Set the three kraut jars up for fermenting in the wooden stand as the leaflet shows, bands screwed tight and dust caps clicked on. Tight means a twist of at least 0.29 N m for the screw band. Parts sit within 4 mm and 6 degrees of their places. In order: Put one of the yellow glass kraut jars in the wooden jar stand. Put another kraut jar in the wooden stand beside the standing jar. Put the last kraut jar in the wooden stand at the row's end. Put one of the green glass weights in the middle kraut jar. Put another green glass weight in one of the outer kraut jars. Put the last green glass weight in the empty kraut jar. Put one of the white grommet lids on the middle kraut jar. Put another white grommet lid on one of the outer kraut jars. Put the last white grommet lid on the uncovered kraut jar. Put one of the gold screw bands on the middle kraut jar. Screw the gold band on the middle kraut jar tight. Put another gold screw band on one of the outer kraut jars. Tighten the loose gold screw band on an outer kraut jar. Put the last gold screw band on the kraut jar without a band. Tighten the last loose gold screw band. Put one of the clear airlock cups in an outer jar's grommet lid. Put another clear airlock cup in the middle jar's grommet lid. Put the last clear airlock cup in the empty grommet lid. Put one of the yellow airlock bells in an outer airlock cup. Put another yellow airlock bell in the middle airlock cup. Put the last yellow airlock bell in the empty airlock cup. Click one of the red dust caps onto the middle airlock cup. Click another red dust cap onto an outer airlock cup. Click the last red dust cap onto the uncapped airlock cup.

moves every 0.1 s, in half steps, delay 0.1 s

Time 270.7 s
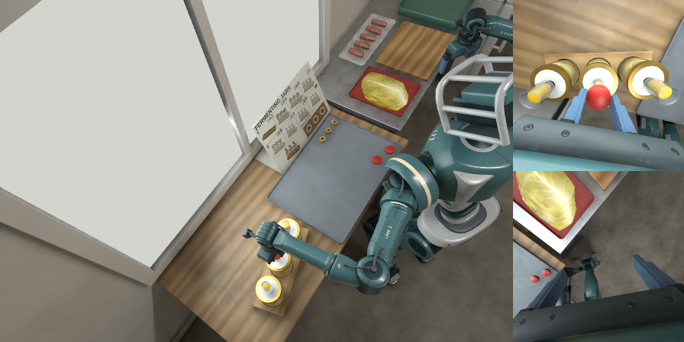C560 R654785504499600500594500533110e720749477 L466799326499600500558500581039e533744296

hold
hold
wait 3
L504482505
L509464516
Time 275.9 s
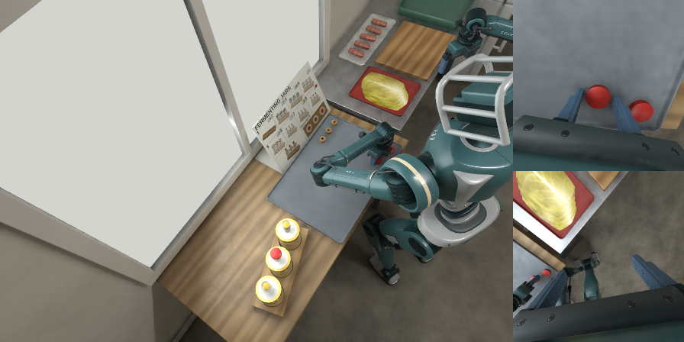C560 R654785504499600500594500533110e721749477 L576850439499600500572501570045e513793401

hold
L492482497
L483462493
L460442488
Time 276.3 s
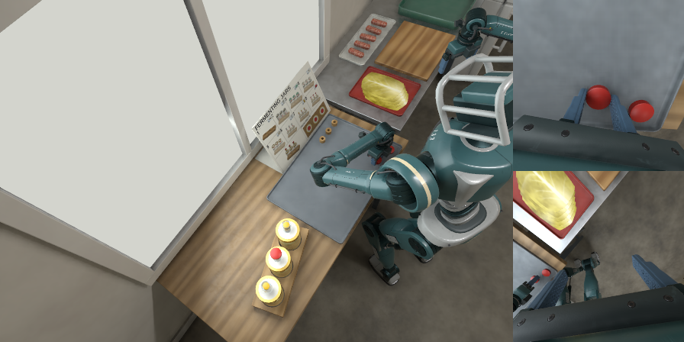C560 R654785504499600500594500533110e721749477 L576849439499600500572501570039e513792400

L435434478
L418434472
L410442466500500500500
L406448461
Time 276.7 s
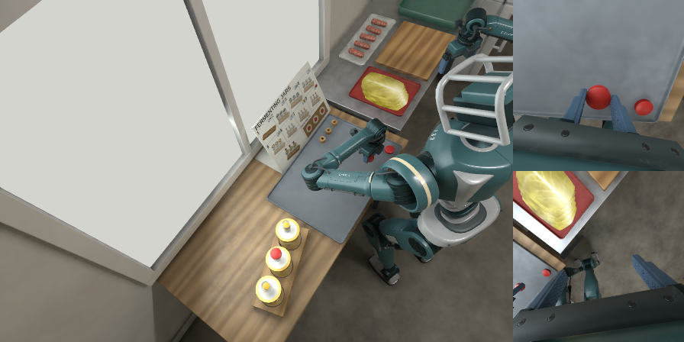C560 R654785504499600500594500533110e721749477 L564836435499600500572500570039e504784392

L405450458
L405452456
L407454452
L407458448
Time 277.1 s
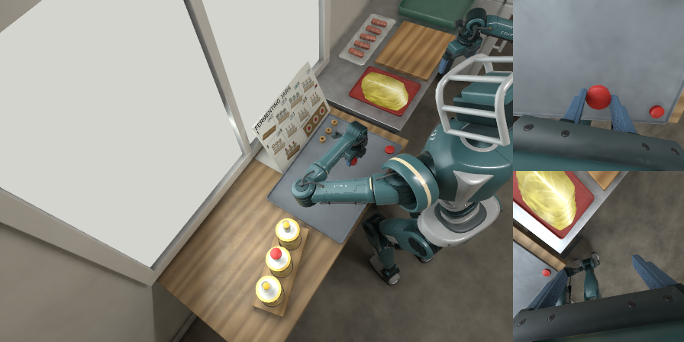C560 R654785504499600500594500533110e721749477 L544825427499600501572500570039e495773371

L408460446
L410460445
L410462440
L412462434
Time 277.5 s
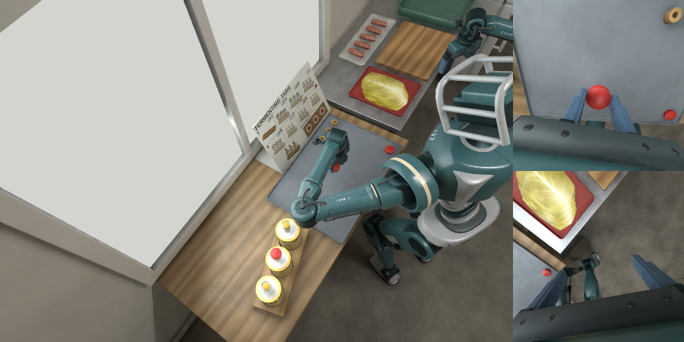C560 R654785504499600500594500533110e721749477 L524816415499600501572500570039e494763349

L416464432
L418464428
L420462425
L422462422e544474426
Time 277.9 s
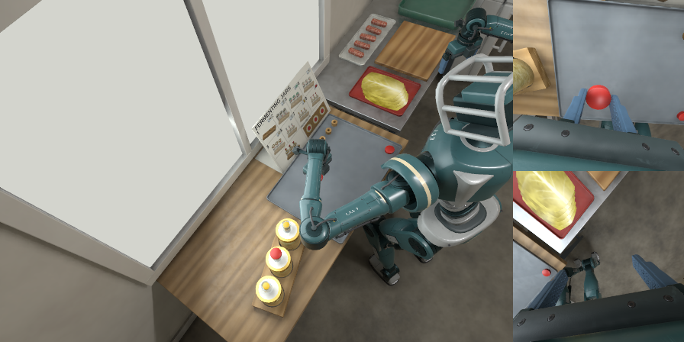C560 R654785504499600500594500533110e721749477 L506808401499600501572500570039e500754328

L426462420
L430464417
L433462412
L436462412
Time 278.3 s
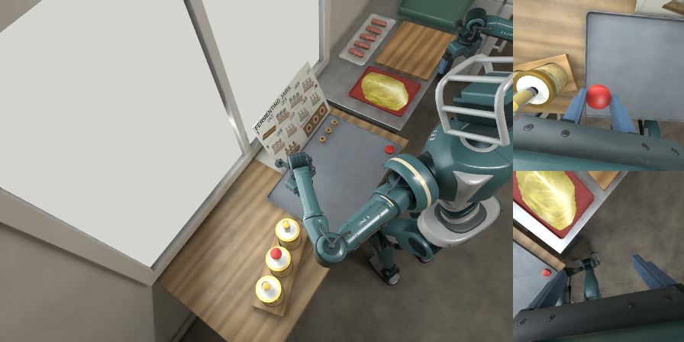C560 R654785504499600500594500533110e720749477 L490800384500600501572500570039e510748314

L440464410e540492462
L442466406e537498467
L446466404
L451466400
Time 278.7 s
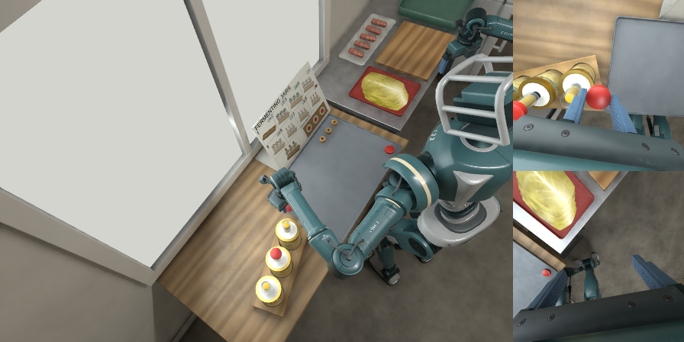C560 R654785504499600500594500533110e720749477 L477792365499600501572500570039e519746305

L454468400
L458472397
L462476395
L464478392e525478488
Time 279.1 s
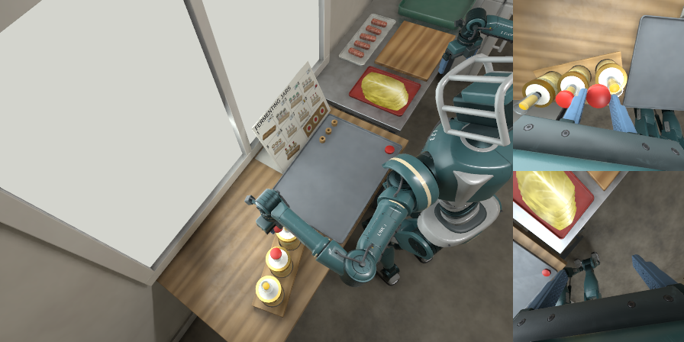C560 R654785504499600500594500533110e721749477 L467786344500600501572500570039e525744300

L466482393
L468490392
L472500390
L479516395
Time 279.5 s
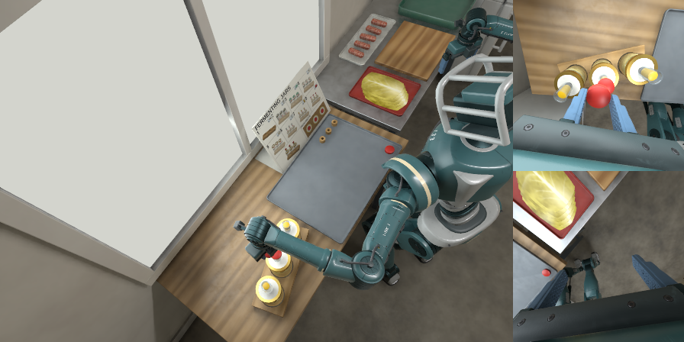C560 R654785504499600500594500533110e721749477 L460782321500600501572500570039e529740298

L483532407
L488542435
L493542464
L497534486
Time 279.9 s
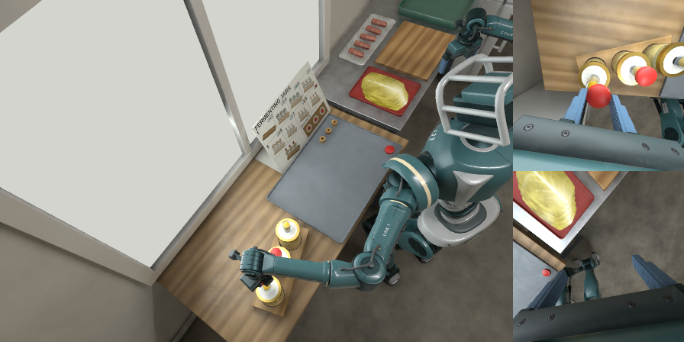C560 R654785503499600500594500533110e721749477 L456787302499600501572500570039e530741298

L501522496
L500512500
L500504500
hold
